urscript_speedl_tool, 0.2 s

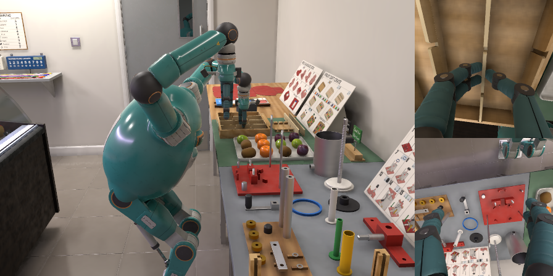R 57 321 1203, 0 100 0, 6 0 100, 126, tips 0 -75 146, 12 74 147, -12 74 147. L 172 583 1862, 0 100 8, 5 8 -100, 2, tips 0 10 145, 12 -10 147, -12 -10 146. Base. Camera 629, -1 33 94, 100 2 0

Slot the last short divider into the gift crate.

speedl(in_tool([0.000, 0.000, 0.000, 0.00, 0.00, 0.00]), a=5) # right
rq_move(0) # right
set_thumb([0.000, 0.000, 0.000]) # right
set_index([0.000, 0.000, 0.000]) # right
set_middle([0.000, 0.000, 0.000]) # right
speedl(in_tool([0.000, 0.000, 0.000, 0.00, 0.00, 0.00]), a=5) # left
rq_move(244) # left
set_thumb([0.000, 0.000, 0.000]) # left
set_index([0.000, -0.008, 0.001]) # left
set_middle([0.000, -0.008, 0.001]) # left
set_base([0.000, 0.000, 0.00])
